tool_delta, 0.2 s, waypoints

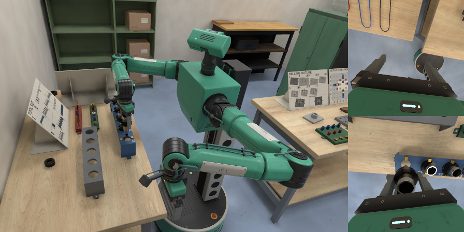R -194 743 1021, 1 100 0, -56 0 83, 63. L 43 654 476, 0 100 0, -34 0 94, 110. Base. Camera 960, 5 56 83, 100 -9 0

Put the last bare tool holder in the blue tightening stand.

R500500506500500499490 L500499500 B500500500
